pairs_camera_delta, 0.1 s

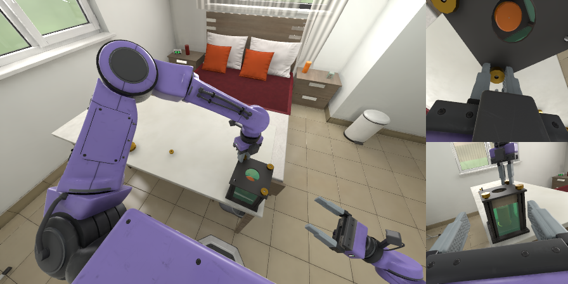R 330 229 463, -77 -51 37, 63 -60 49, 94. L 128 62 604, 1 64 77, -90 34 -27, 24. Base. Camera 693, 0 -63 -77

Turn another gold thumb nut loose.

R: position x=+0 y=+0 z=+0 | L: position x=+0 y=+0 z=+0 rotation rx=+0.0 ry=-21.3 rz=-25.2 grip=-3 | base forward=+0 left=+0 turn_left=+0.0
